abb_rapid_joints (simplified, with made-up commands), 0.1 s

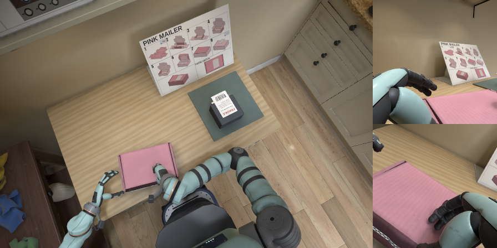R joints 49 20 -59 124 69 -132 150, 355 39 969, -6 33 -94, 97 -19 -13, 33, tips 12 17 105, 18 63 106, 3 61 105. L joints 14 74 -39 118 -16 11 122, 401 187 989, 4 -83 -55, -92 18 -34, 73, tips 13 3 105, 18 -82 106, 4 -82 105. Torso joints 312. Base. Camera 262 -54 1940, 24 -12 -96, -45 -89 0
T_ROB_R: MoveAbsJ [48.8,19.6,-59.4,123.6,69.2,-132.4,150.0], v10, fine, tool0;
T_ROB_R: g_MoveTo 32.9;
T_ROB_R: Set_thumb [12.1,16.6,104.6];
T_ROB_R: Set_index [17.6,63.1,105.6];
T_ROB_R: Set_middle [3.1,61.0,104.9];
T_ROB_L: MoveAbsJ [13.9,74.3,-38.6,118.4,-16.3,10.8,122.0], v10, fine, tool0;
T_ROB_L: g_MoveTo 72.8;
T_ROB_L: Set_thumb [12.9,3.1,104.7];
T_ROB_L: Set_index [17.9,-82.2,105.7];
T_ROB_L: Set_middle [3.7,-82.3,105.0];
Set_torso [312.0];
Set_base [0.0,0.0,0.0];

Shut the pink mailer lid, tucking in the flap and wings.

T_ROB_R: MoveAbsJ [48.3,19.6,-59.2,123.0,69.3,-131.3,149.6], v30, fine, tool0;
T_ROB_R: g_MoveTo 33.6;
T_ROB_R: Set_thumb [12.3,16.6,104.8];
T_ROB_R: Set_index [17.3,63.1,105.9];
T_ROB_R: Set_middle [3.1,61.9,105.6];
T_ROB_L: g_MoveTo 72.7;
T_ROB_L: Set_thumb [13.1,3.0,104.7];
T_ROB_L: Set_index [17.9,-82.2,105.8];
T_ROB_L: Set_middle [3.6,-82.7,105.0];
Set_base [0.0,0.1,0.0];
